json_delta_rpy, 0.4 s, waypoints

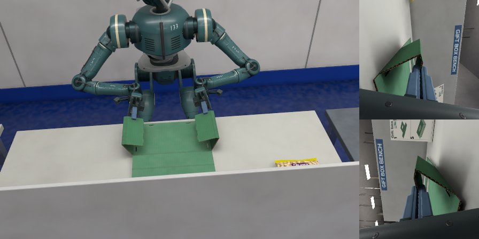R 501 -155 67, 100 -2 0, -1 -29 -96, 2. L 501 167 68, 100 0 0, 1 -29 96, 2. Base. Camera 1738 3 1123, -75 3 -66, 7 100 -4

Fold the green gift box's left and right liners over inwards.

{"right": {"position": {"x": 0.2, "y": 9.2, "z": -13.5}, "rotation": {"roll": -38.2, "pitch": 1.0, "yaw": 1.5}, "grip": 0.00}, "left": {"position": {"x": 2.7, "y": -6.9, "z": -12.0}, "rotation": {"roll": 38.4, "pitch": -0.3, "yaw": 0.3}, "grip": 0.00}, "base": {"forward": 0.0, "left": 0.1, "turn_left": 0.0}}
